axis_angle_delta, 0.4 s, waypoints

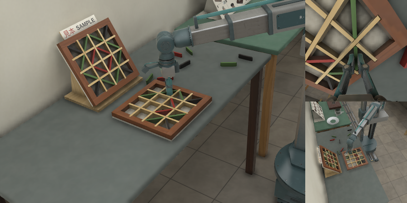R 503 -538 31, 0 0 -100, -71 -71 0, 7. Camera 1592 309 910, -63 -54 -56, -61 79 -9

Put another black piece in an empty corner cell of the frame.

position: 0.0 0.0 0.0; rotation: 0.33 0.92 -0.22 0.2; gripper: 1.8
